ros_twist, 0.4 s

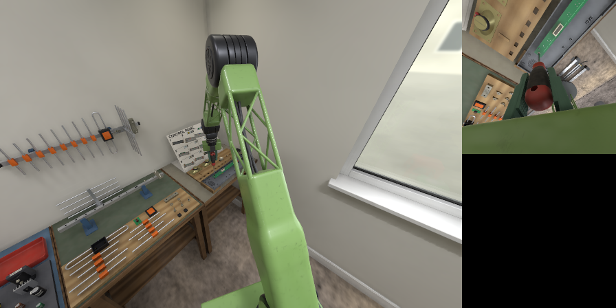R 831 55 163, -1 0 -100, -7 -100 0, 32. Base. Camera 25 170 760, 79 -23 -56, -28 -96 0

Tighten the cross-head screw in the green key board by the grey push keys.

twist: {linear: {x: -0.001, y: -0.002, z: -0.003}, angular: {x: 0.01, y: -0.01, z: -0.99}}
gripper: {position: 0.000}
cmd_vel: {linear: {x: 0.000, y: 0.000}, angular: {z: 0.000}}
